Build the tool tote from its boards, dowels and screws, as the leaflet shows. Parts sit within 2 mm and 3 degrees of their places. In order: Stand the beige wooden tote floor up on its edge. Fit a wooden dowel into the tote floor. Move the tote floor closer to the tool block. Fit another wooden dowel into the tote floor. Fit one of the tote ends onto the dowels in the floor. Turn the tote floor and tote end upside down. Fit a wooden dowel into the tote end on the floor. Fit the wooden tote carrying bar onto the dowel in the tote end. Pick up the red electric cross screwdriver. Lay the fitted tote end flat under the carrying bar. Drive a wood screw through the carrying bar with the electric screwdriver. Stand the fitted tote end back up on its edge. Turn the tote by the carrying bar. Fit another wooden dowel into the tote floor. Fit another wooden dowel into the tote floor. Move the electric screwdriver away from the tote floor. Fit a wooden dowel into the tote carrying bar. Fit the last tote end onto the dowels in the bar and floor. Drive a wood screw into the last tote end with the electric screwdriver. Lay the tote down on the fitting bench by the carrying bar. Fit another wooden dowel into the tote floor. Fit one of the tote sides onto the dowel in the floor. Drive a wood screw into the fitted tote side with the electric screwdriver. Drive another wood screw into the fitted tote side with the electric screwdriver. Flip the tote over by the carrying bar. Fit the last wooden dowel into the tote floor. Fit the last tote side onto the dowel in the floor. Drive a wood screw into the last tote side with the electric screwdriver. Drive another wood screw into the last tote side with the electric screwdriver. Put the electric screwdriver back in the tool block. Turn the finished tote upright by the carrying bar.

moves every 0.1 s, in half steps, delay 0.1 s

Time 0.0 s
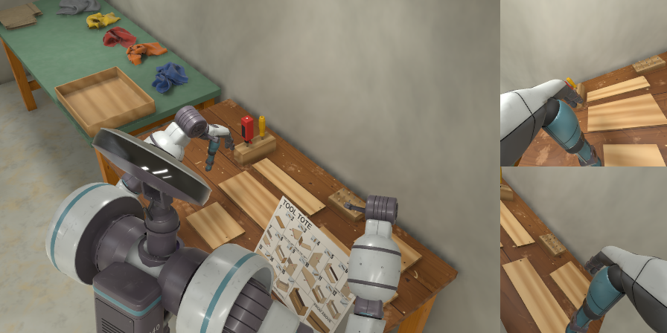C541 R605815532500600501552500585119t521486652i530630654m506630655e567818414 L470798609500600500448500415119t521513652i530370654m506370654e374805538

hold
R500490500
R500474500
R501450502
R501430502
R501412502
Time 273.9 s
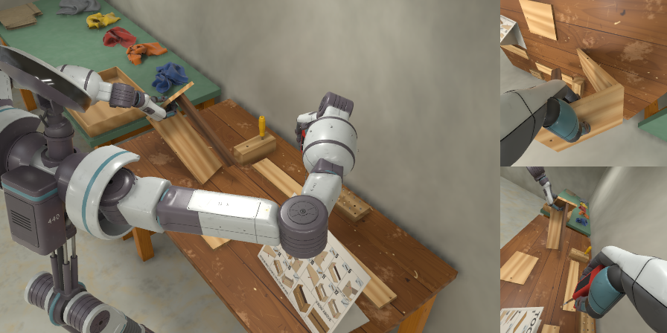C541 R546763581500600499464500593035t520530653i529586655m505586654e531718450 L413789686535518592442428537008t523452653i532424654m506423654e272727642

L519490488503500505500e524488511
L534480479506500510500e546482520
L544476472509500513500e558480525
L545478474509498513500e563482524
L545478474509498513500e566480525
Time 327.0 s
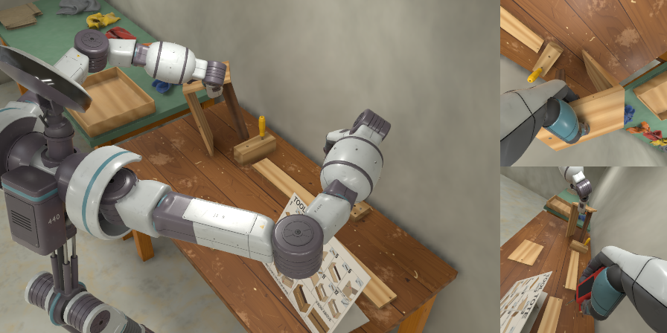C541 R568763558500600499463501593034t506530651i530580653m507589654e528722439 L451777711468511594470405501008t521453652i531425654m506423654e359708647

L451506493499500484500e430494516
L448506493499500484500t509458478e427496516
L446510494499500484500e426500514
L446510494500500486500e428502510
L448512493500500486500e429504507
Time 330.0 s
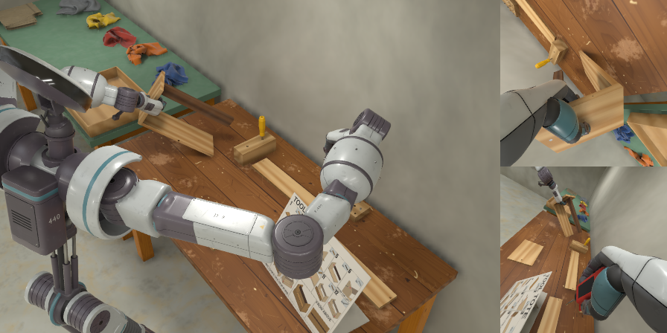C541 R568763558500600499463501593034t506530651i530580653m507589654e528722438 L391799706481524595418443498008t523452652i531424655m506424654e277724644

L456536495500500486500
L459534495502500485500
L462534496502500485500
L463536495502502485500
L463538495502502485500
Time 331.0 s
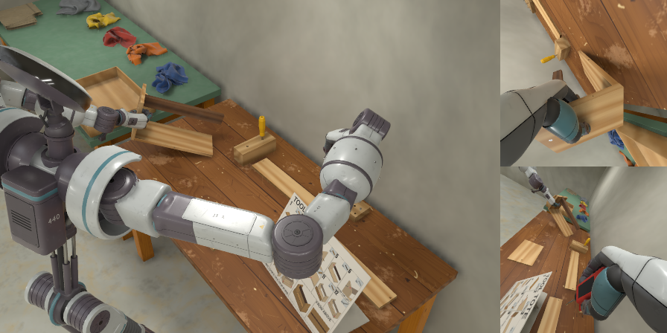C541 R568763558500600499463501593034t506530651i530580653m507589654e528722438 L374817705487526596406466497008t523453652i531424655m506424654e258737633

L469544496502502485500t506459478i498534483
L472542497502502485500
L473542496502500485500
L475542497503500486500
Rt513545484 L476540496501500487500
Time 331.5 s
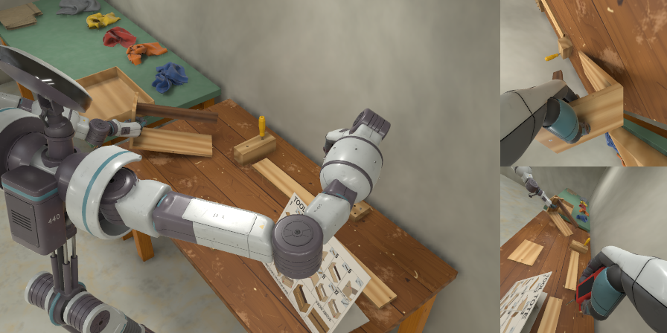C541 R568763558500600499463501593034t506530651i530580653m507589654e528722438 L366830704491527596402480496008t523453652i531425654m506424653e252746627

L481534496501502487500e495516492
L485532498501502487500
L486534497502500489500
L486534497501500490500
L486534497501500490500
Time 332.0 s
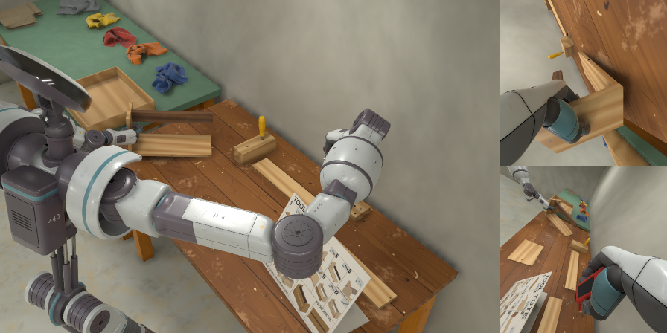C541 R568763558500600499463501593034t507530651i530580653m507588654e528722438 L362839704494526596400491496008t523453652i531425654m506424653e251751626

L486530497501502490500
L487528499502500489500
L489520498502500492500
L492516498501500494500
L496506498
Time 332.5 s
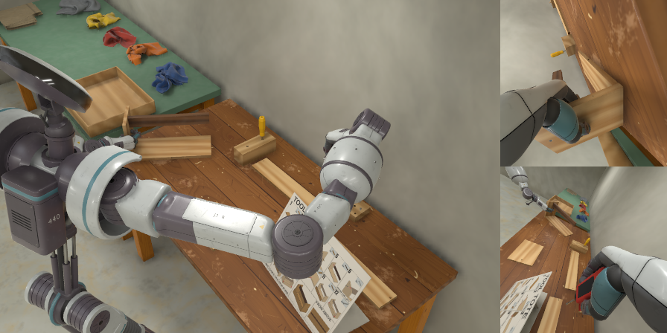C541 R568763558500600499463501593034t507530651i530580653m507588654e528722438 L359847703496526596400499496008t523453652i531425654m506424653e251755625

hold
hold
hold
L499496498
hold
hold
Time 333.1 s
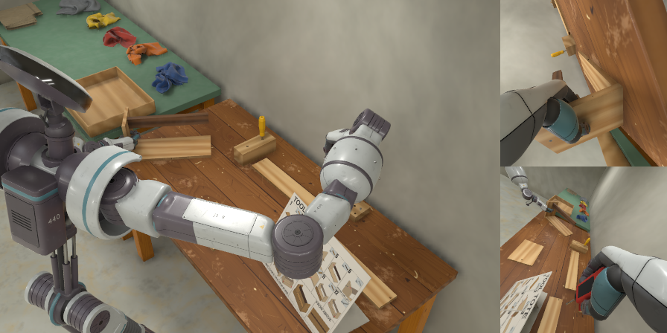C541 R568763558500600499463501593034t507530651i530580653m507588654e528722438 L359847703496526596400500496008t523453652i530425654m506424653e251755624

L500496500502500499500
L500500500t503474489i499521491m501510496
L500500500500500500500t500495499i500504499m500502500
Lt500501500i500499500m500499500
hold
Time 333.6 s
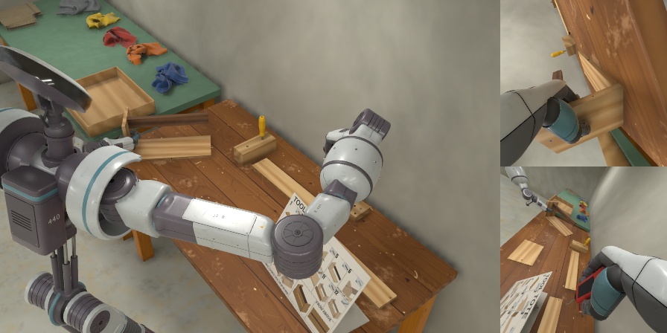C541 R568763558500600499463501593034t507530651i530580653m507588654e528722438 L359847703496526596400500496010t523454653i531424655m506424654e251756624

Lt500500499i500499499m500499499
Lt500500499
Lt500503500i500496500m500496500
Lt500511500i499492500m500491500
Lt499517501i499489501m500488501
Lt499516501i499489500m500488501
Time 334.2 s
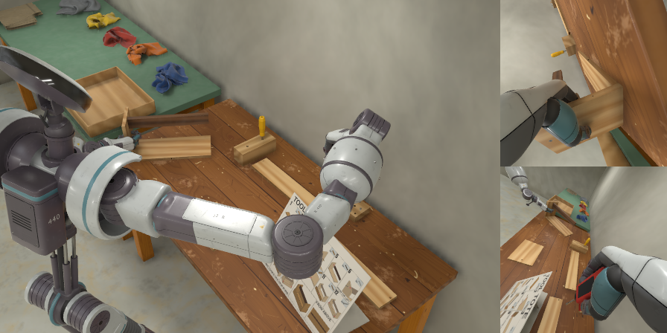C541 R568763558500600499463501593034t507530651i530580653m507588654e528722438 L359847703496526596400500496024t522461652i530417654m506416654e251755624

Lt499509500i500494500m500493500
Lt500503500i500499500m500498500
Lt500501500m500501500
Lm500502500
Lm500502500
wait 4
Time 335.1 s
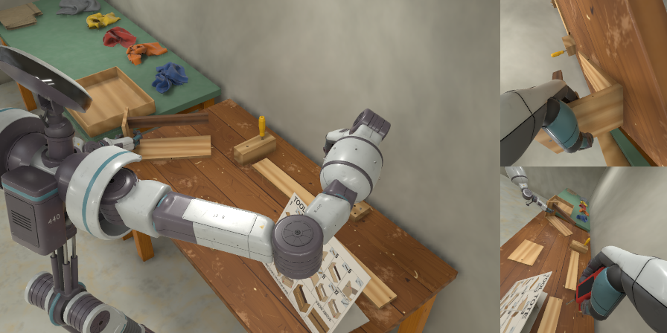C541 R568763558500600499463501593034t507530651i530580653m507588654e528722438 L359847703496526596400500496043t521474653i530410655m506410654e251755624

hold
hold
L501500502
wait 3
L498496482t500503500i500497500m500497500
L498494463t500506500i500494500m500494500
L501488445t500510500i500490500m500490500
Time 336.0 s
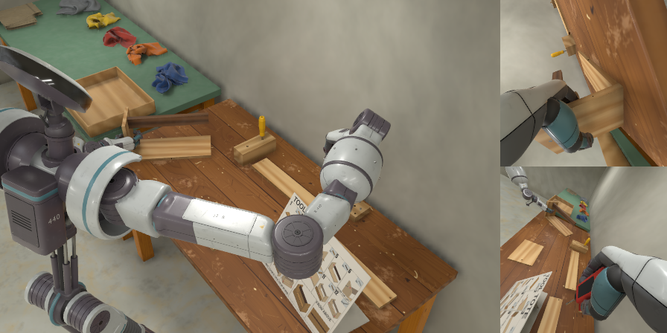C541 R568763558500600499463501593034t507530651i530580653m507588654e528722438 L359847701496526596400500496046t521475653i530409655m506409654e250755624

L503482434t500511500i500489500m500489500
L505478419t500509500i500491500m500491500
L506476409499500503500e483488487
L513476413497498514500e492486498
L523478428496498527500e506490510
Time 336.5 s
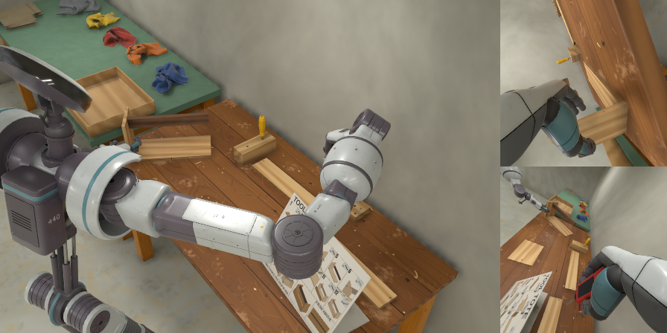C541 R568763558500600499463501593034t507530651i530580653m507588654e528722438 L360843684496527596400499496070t521487653i530396655m506396654e246754620

L528488451494498535500
L530490473495498537500
L533492488496500538500
L535494495498504537500
L537490498499506536500
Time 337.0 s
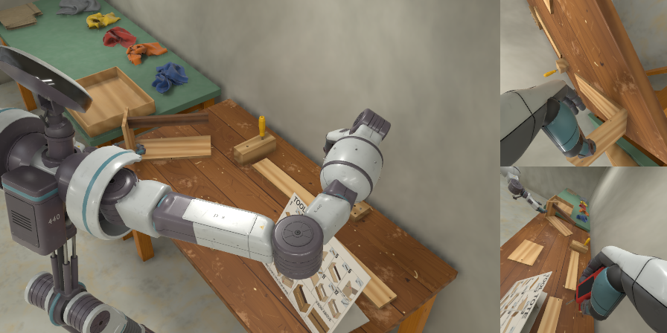C541 R568763558500600499463501593034t507530651i530580653m507588654e528722438 L366840673488528595404471496072t521488653i530396655m506396654e251753625

L538490500500506538500e557494542
L538490500499504539500e564492545
L538492500499504539500e567492542
L538492500499504536500e568494540
L536492501499504536500
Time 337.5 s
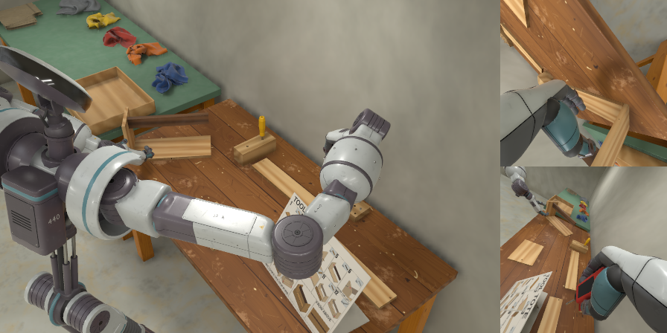C541 R568763558500600499463501593034t507530651i530580653m507588654e528722438 L375837672485523596419441501072t521488653i530396655m506396654e265752635

L535494499500504538500
L536490501500504538500
Rt511545484 L538490500500506538500
L537490502502506537500
L535494504502504537500e582488528
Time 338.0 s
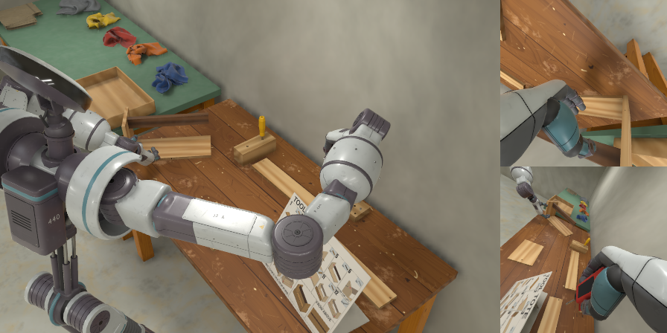C541 R568763558500600499463501593034t507530651i530580653m507588654e528722438 L384835672484517597443418505072t521488653i530396655m506396654e283750644

L534494505502504537500e583486526
L536492508504506536500e581488522
L534494509504506536500e577492517
L531494511506506536500e576492515
L530490514508508535500
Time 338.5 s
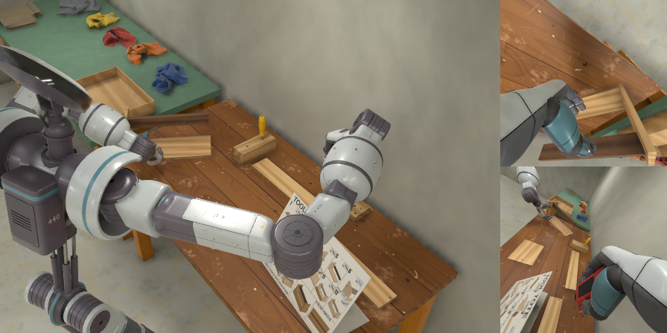C541 R568763558500600499463501593034t506530651i530580653m507589654e528722438 L393833673486509599473404505072t521488653i530396655m506396654e303748650

L526496512506508532500
L526494514504506528500
L514496522502504518500
L504498526503502508500
L497500521501500502500
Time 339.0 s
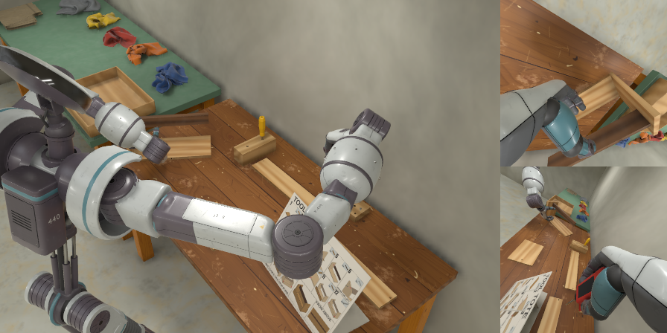C541 R568763558500600499463501593034t506530651i530580653m507589654e528722438 L400831677492501600499400501072t521488653i530396655m506396654e317745652

hold
hold
hold
L501496516
L498492534
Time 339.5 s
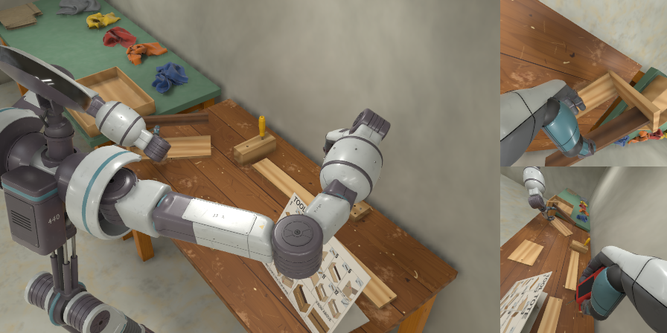C541 R568763558500600499463501593034t506530651i530580653m507589654e528722438 L399831680492500600500400500072t521488653i530396655m506396654e317745652

L496492553
L493496559
L493498564e492484503
L495498563
L497500562
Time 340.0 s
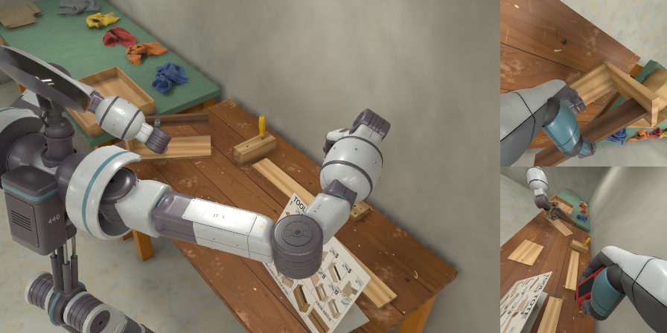C541 R568763558500600499463501593034t506530651i530580653m507589654e528722438 L398830692491500600500400500072t521488653i530396655m506396654e315742652

L495500560
L495500551
L495498537
L496500519
hold
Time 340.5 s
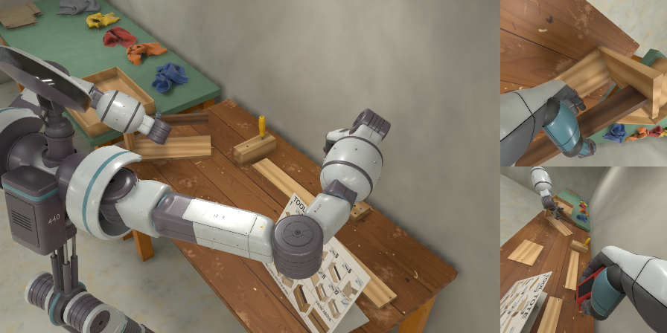C541 R568763558500600499463501593034t506530651i530580653m507589654e528722438 L397830706491500600500400500072t521488653i530396655m506396654e313741652

L500500500
hold
Lt500497500i500501500m500502500
Lt500493500i500504500m500505500
hold
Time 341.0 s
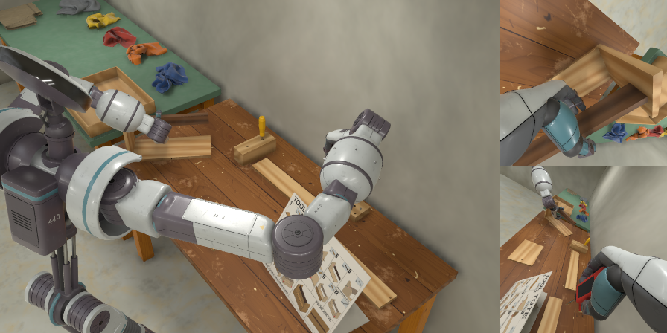C541 R568763558500600499463501593034t506530651i530580653m507589654e528722438 L397830707492500600500400500070t521487653i530396655m506396654e313741652

Li500505500m500505500
Lt500497500i500505500m500505500
Lt500497500i500505500m500505500
Lt500497500i500505500m500505500
Lt500497500i500505500m500505500
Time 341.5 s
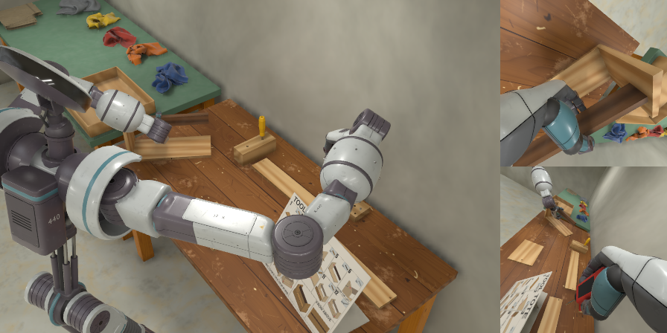C541 R568763558500600499463501593034t506530651i530580653m507589654e528722438 L397830707492500600500400500055t521480653i530404655m506405654e313741652

Lt500496500i500506500m500505500
Li500506500m500499500
Lt500496500i500501500
Lt500496500m500498500
Lt500500499i500503499m500501500
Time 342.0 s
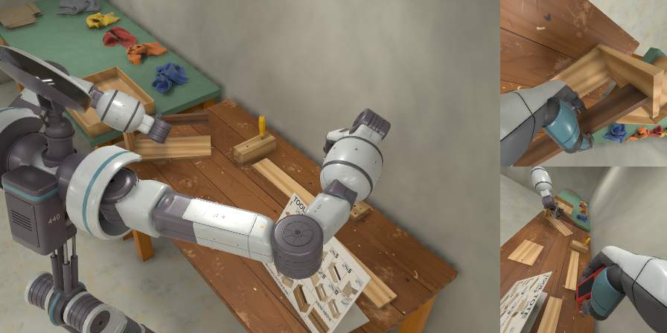C541 R568763558500600499463501593034t506530651i530580653m507589654e528722438 L397830707492501600500400501049t521476653i530407655m506406654e313741652

Lt501483497i500516497m500507499
Lt503465490i500529493m500514497
Lt505452482i499536488m500517494
Lm501516495
Lt505452482i499536488m501517495
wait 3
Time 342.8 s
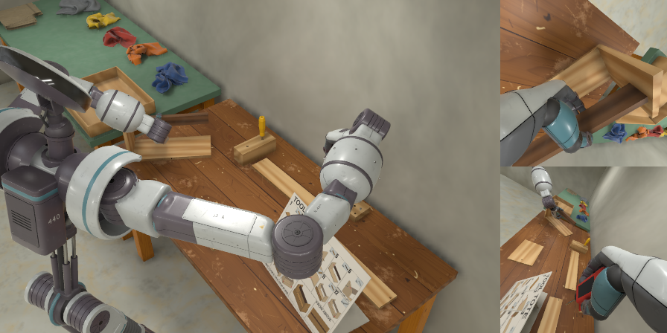C541 R568763558500600499463501593034t506530651i530580653m507589654e528722438 L397830707491500600500400500043t521473653i529409655m506409654e313741652

R507486507 L500480500
R519474519 L500462500
R533472533 L501446502e489464502
R542482544 L500442500
R539490539 L501440497
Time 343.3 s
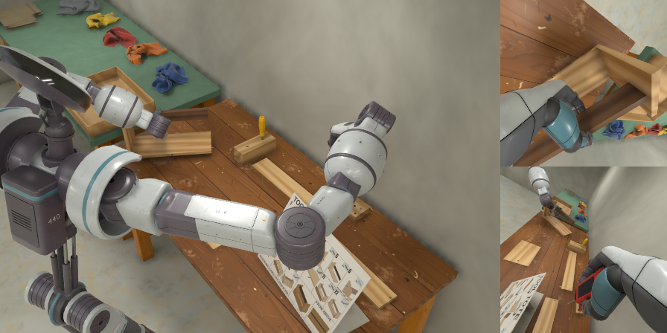C541 R572758563500600500463500593034t506530651i530580653m507589654e529721443 L397823707492501600500400501043t521472653i529409655m506408654e311738653

R530492528 L500436500
R515494512 L500428500
L499416498
L500404496501502502500e483448499
L499392498501504502500e475440497
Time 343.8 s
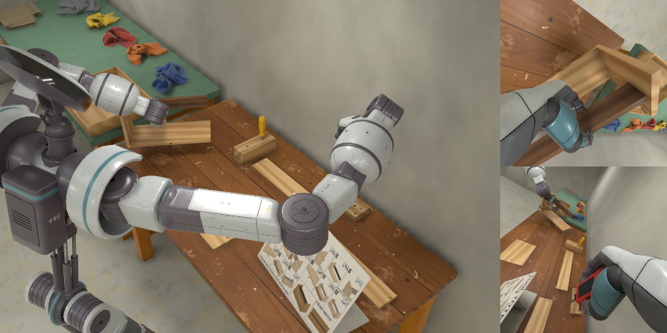C541 R578758568500600499463501593034t506530651i530580653m507589654e532719452 L397806707492501600500400501043t522472653i529409655m506408654e307729653

L500384500501512502500e460438493
L500388500500520500500e444442486
L497402502502526499500e434450483
L497418502502528499500e438460480
L496446500501524502500e450474485
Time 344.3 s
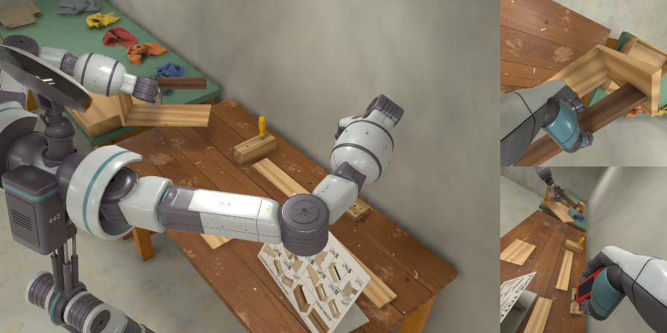C541 R578758568500600500463500593034t506530651i530580653m507589654e532719452 L398779708508501600500400501043t521472653i529409655m506408654e295714650

L499460498501518502500e464482488
R502498499 L501480497e484492494
Le496496498
L500494500503500501500
hold
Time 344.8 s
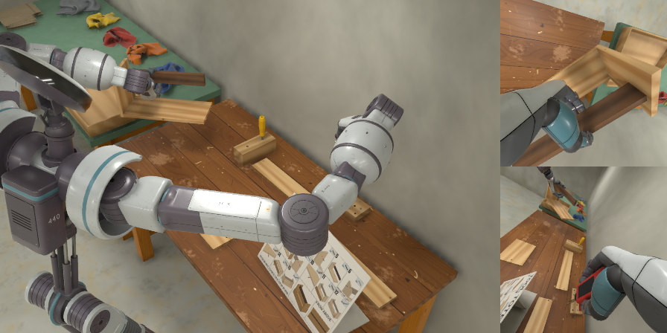C541 R578757568500600499463500593034t506530651i530580653m507589654e532719452 L398773707518501598500400501043t522472653i529409655m506408654e287710647

hold
hold
hold
R498498497
hold
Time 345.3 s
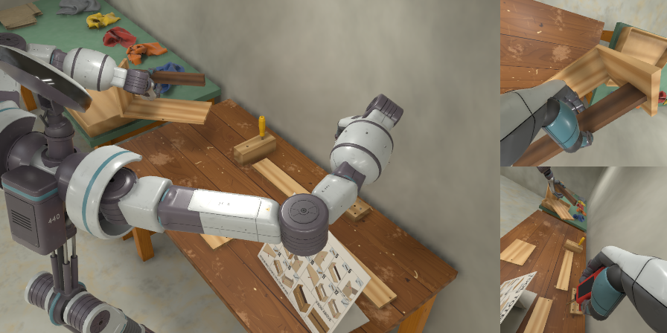C541 R578758568500600499463501593034t506530651i530580653m507589654e532719452 L398773707518500598500400500043t522472653i529409655m506408654e287711647

hold
hold
hold
hold
B499498499
B498494497
